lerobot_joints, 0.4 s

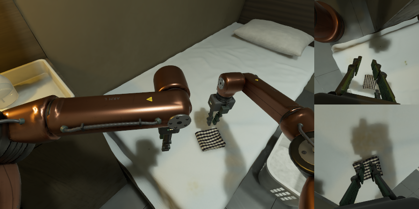R joints 126 50 -124 43 -48 76 -1, 882 -267 620, 0 0 -100, 17 -99 0, 18. L joints 138 46 -82 99 116 -90 2, 679 -14 778, 0 2 -100, 98 17 0, 38. Torso joints 29. Camera 406 3 1292, 66 2 -75, 3 -100 0
{"right_j1.pos": 126.3, "right_j2.pos": 50.3, "right_j3.pos": -123.9, "right_j4.pos": 43.5, "right_j5.pos": -47.5, "right_j6.pos": 76.0, "right_j7.pos": -1.0, "right_grip.pos": 13, "left_j1.pos": 138.0, "left_j2.pos": 46.3, "left_j3.pos": -82.4, "left_j4.pos": 98.7, "left_j5.pos": 115.7, "left_j6.pos": -90.5, "left_j7.pos": 1.7, "left_grip.pos": 27, "t1.pos": 29.3}

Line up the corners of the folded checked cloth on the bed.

{"right_j1.pos": 123.3, "right_j2.pos": 50.1, "right_j3.pos": -123.3, "right_j4.pos": 51.1, "right_j5.pos": -49.9, "right_j6.pos": 68.3, "right_j7.pos": 4.3, "right_grip.pos": 9, "left_j1.pos": 138.0, "left_j2.pos": 46.3, "left_j3.pos": -82.4, "left_j4.pos": 98.7, "left_j5.pos": 115.7, "left_j6.pos": -90.5, "left_j7.pos": 1.7, "left_grip.pos": 27, "t1.pos": 29.2}
